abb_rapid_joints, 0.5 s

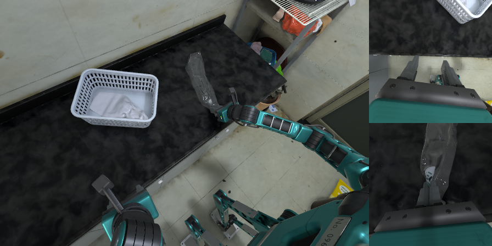R joints 30 39 -42 103 -160 70 47, 548 -230 20, 64 -3 -76, -5 -100 0, 5. L joints 60 63 -39 127 -105 100 44, 427 268 238, 42 -6 -91, -14 -99 0, 58. Torso joints 131. Camera 356 242 756, 26 -38 -89, -62 -77 15
T_ROB_R: MoveAbsJ [29.7,38.7,-41.9,103.1,-160.1,70.2,46.6], vmax, fine, tool0;
T_ROB_R: g_MoveTo 5.1;
T_ROB_L: MoveAbsJ [60.2,63.4,-38.7,126.6,-105.4,99.8,43.9], vmax, fine, tool0;
T_ROB_L: g_MoveTo 57.9;
Set_torso [130.5];

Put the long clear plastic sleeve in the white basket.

T_ROB_R: MoveAbsJ [32.4,38.9,-41.4,105.7,-157.8,74.5,45.3], vmax, fine, tool0;
T_ROB_R: g_MoveTo 0.0;
